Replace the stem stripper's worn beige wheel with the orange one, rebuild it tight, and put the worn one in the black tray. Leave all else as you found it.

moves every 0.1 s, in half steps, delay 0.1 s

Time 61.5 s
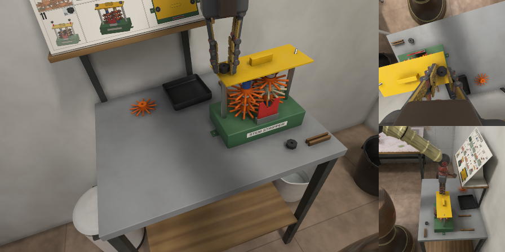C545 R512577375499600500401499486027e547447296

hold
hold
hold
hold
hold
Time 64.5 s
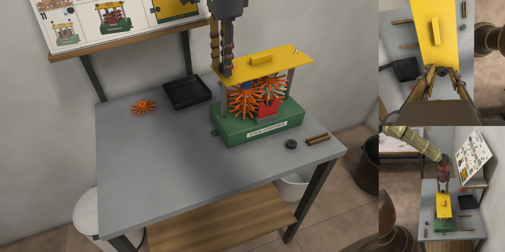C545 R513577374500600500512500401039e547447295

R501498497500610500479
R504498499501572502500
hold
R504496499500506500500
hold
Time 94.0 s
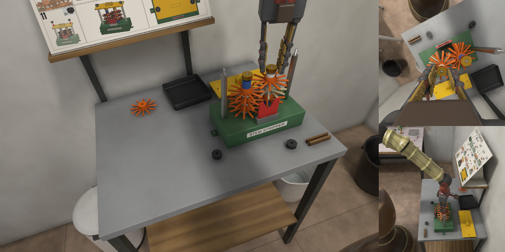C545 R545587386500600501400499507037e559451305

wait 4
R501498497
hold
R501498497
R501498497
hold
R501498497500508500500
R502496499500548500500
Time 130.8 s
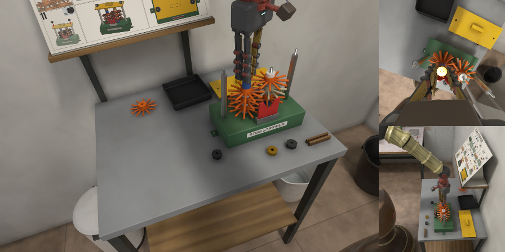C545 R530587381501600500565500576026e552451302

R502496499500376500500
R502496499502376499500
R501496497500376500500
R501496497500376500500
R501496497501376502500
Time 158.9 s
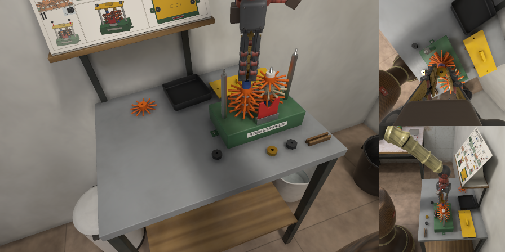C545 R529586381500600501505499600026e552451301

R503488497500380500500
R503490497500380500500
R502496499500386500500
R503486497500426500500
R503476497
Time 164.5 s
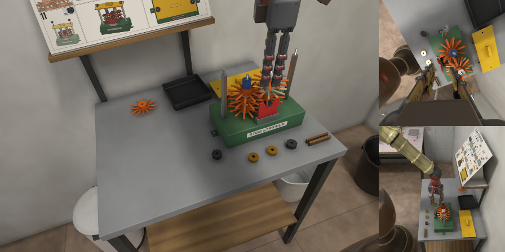C545 R541582373500600501508499600040e558444293

R530494574502518499500
R521522545502514499500
R512544521502508499500
R508550504502504499503
R504538499502502499503
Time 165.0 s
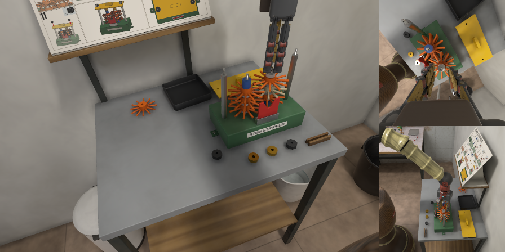C545 R546586387500600500520500598042e560450304

R501518497502500499496
hold
R501498497
R501498497500500500506
Re499498513
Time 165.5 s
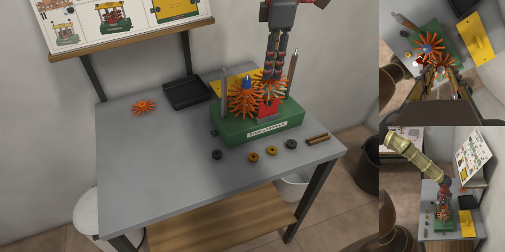C545 R547590387500600501520499598043e559453306

hold
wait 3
R501496497500500500473
hold
hold
hold
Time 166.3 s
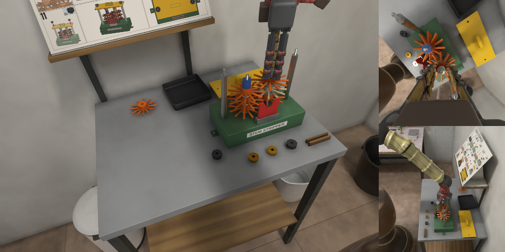C545 R546590387501600500520499598040e559452307

hold
hold
hold
hold
hold
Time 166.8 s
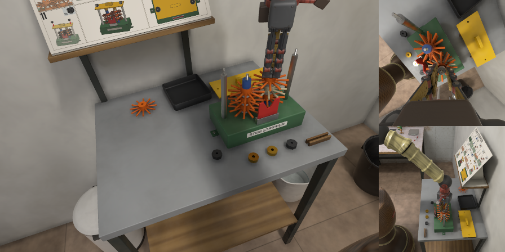C545 R546590387501600500520499598022e559452307

hold
hold
hold
R504488499
R504472499
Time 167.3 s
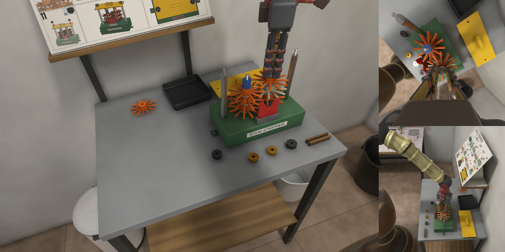C545 R546590387500600500520500598021e559452307

R504458499
R504454499
R504464499
hold
R501496497500500500500
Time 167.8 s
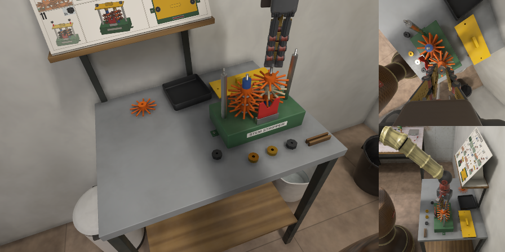C545 R547582387500600501520499598021e560449303

hold
hold
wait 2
R500496496
hold
hold
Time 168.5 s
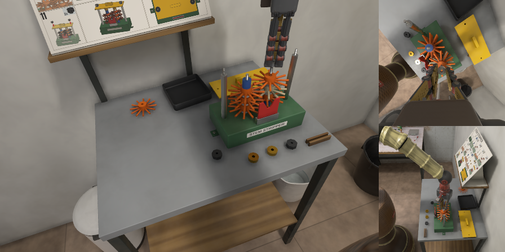C545 R547582387500600501520499598021e560449303

hold
R497466497
R489434493
R470412483
R449418472
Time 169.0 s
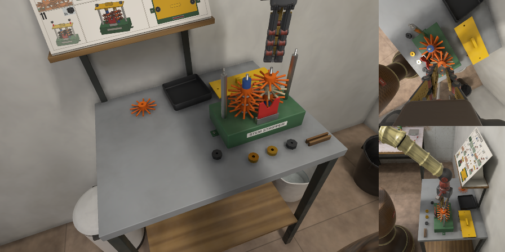C545 R545576387500600501521499598021e560446299

R423442465
R403472457
R393502455
R393520453
R402542456
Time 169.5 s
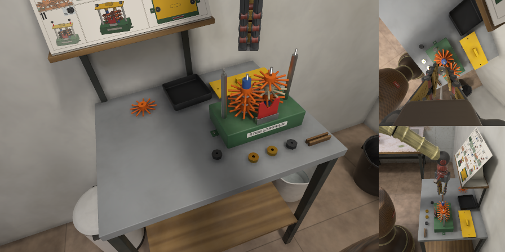C545 R525565378501600501521499598021e553441290

R414560460
R427582465
R436594473
R451604478
R462608484
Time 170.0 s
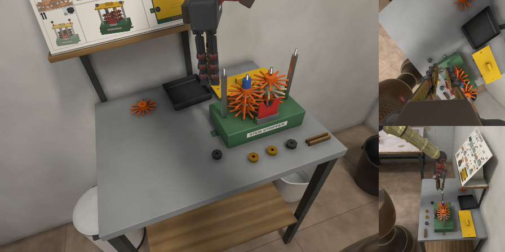C545 R503582368501600500521499598021e541448294

R474612486
R481614488
R490616491
R496614495
R499600496
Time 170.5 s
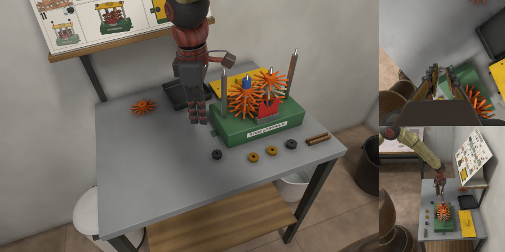C545 R495611365501600500521500598021e531462305

R500582496
R501556497
R503536497
R502516499
hold
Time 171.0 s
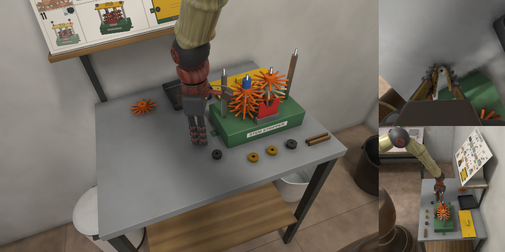C545 R495630365501600501521499598021e526474312

hold
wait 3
R503498501
hold
hold
hold
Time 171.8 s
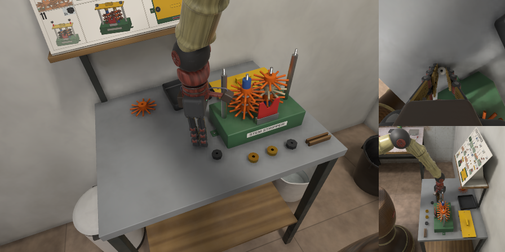C545 R495631365500600501520499598021e526475313

R504498499500500500518
hold
hold
hold
R501498497
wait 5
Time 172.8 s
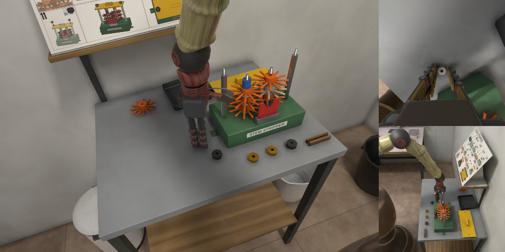C545 R495632365501600501521499598035e525475313

hold
hold
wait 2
R502466499500496500500
R502436499500490500500
R503404501501482502500
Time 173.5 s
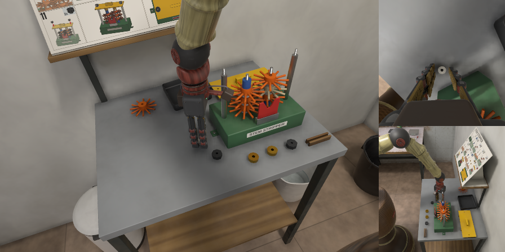C545 R495628365501600501519499598039e526474312

R506392498500476500500
R509382501500472500500
R513382501500470500500
R520384507500470500500
R528384513497472499500
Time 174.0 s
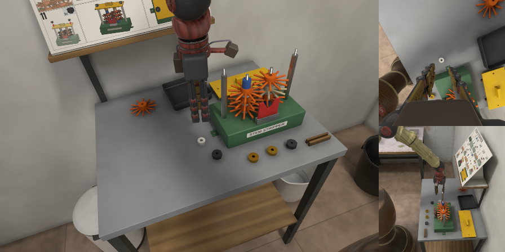C545 R496600366499600502496498600039e533457301

R539390518497472499500
R547398523499472498500
R567420530499474498500
R583444539500480500500
R597476547500488500500
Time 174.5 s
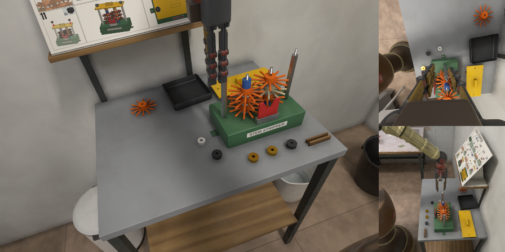C545 R508577371500600501472499596039e544446293

R597502549
R582530537
R559548525
R531560510
R511562502
